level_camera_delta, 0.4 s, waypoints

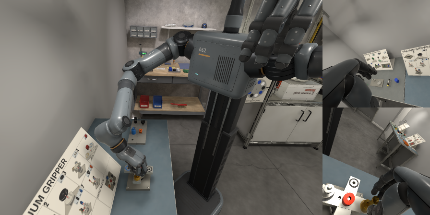R -82 573 431, -1 100 0, 95 1 -30, 22, tips 17 28 124, 25 66 125, 6 66 124, -13 40 67. L 178 41 263, 0 100 0, 74 0 67, 96, tips 17 13 122, 29 -106 123, 6 -107 125, -18 -107 121. Base. Camera 700, 2 51 86, 100 -4 0

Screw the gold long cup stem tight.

R501499499501393499478t500508500i500493500m500491500r500500499 L500500499500500500500
